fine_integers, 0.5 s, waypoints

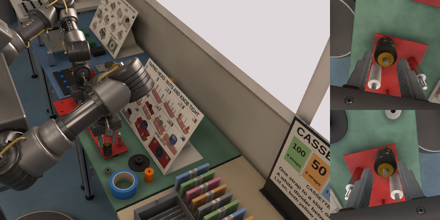R 395 -44 91, 0 0 -100, -100 0 0, 39. L 393 186 90, 0 0 -100, 100 0 0, 39. Camera 105 -903 1064, 40 63 -66, 87 -49 6
39501,-4360,9072,-22238,22133,4,3875,39272,18604,8977,-22198,-22216,-6,3874

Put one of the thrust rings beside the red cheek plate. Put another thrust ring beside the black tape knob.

39514,-4351,8358,-22243,22131,-14,0,39337,18633,8310,-22192,-22212,12,0
